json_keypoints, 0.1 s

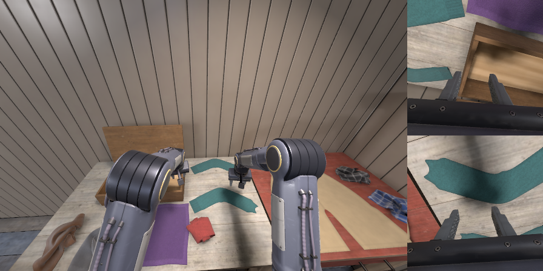R 527 -231 139, 14 -3 -99, 17 98 -1, 56. L 567 92 193, 32 6 -94, -17 99 0, 47. Base. Camera 62 -7 796, 83 -6 -56, -8 -100 0
{"right": {"points": [510.5, -227.1, 257.7, 520.9, -268.4, 139.3, 534.1, -193.9, 138.7]}, "left": {"points": [528.0, 85.5, 306.7, 561.2, 125.4, 193.4, 572.4, 59.0, 193.3]}, "base": [0.0, 0.0, 0.000]}

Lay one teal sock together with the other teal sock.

{"right": {"points": [541.2, -247.0, 251.1, 553.5, -290.4, 133.7, 571.7, -217.0, 132.8]}, "left": {"points": [558.2, 44.1, 291.4, 597.6, 86.2, 180.9, 609.9, 20.0, 180.6]}, "base": [0.0, -0.1, 0.000]}
